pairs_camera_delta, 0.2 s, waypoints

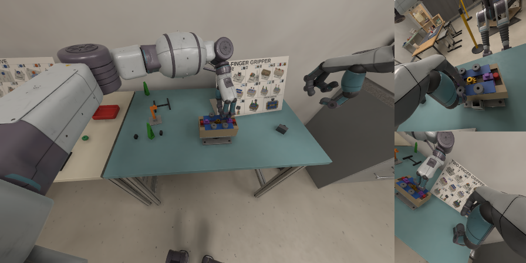R 382 -103 423, 1 63 78, -26 -75 61, 13, tips 24 34 133, 26 82 135, 9 54 93. L 122 -92 630, 1 64 77, -41 -70 59, 17, tips 22 -38 153, 33 -75 155, 9 -75 155. Base. Head 11 51. Camera 561, 0 -63 -77

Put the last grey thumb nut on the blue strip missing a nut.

R: position x=+0 y=+0 z=-1 rotation rx=+0.1 ry=-0.1 rz=+0.0 grip=+1 thumb thumb_x=+0 thumb_y=+0 thumb_z=+0 index index_x=-1 index_y=+1 index_z=+0 middle middle_x=+0 middle_y=+0 middle_z=+0 | L: position x=+1 y=+0 z=+1 rotation rx=+0.0 ry=+18.4 rz=+23.1 grip=-15 thumb thumb_x=+1 thumb_y=-14 thumb_z=-4 index index_x=+0 index_y=+7 index_z=-2 middle middle_x=+0 middle_y=+6 middle_z=-3 | base forward=+0 left=+0 turn_left=+0.0
